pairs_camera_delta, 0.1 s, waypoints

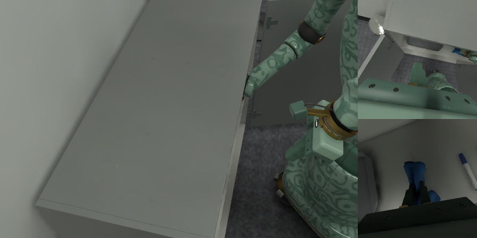R 139 -29 1400, -46 42 78, 34 -73 60, 13. L 235 73 739, -36 51 78, 27 -75 61, 0. Camera 1613, -6 -65 -76

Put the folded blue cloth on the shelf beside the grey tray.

R: position x=-1 y=-2 z=+3 rotation rx=+0.3 ry=+1.1 rz=+0.5 grip=-4 | L: position x=+0 y=+0 z=+1
